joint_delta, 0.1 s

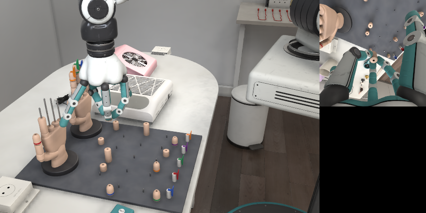R joints -46 31 100 1 49 -123, 440 393 197, -1 0 -100, -98 21 1, 11, tips 0 -13 145, 97 -32 141, 8 12 146, -7 10 146, -99 -32 140. Torso joints 683. Camera -13 907 598, 44 -74 -50, -86 -51 -1

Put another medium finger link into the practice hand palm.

R526518417496567392501t500527479i495502502m485477481r515479482l504501502
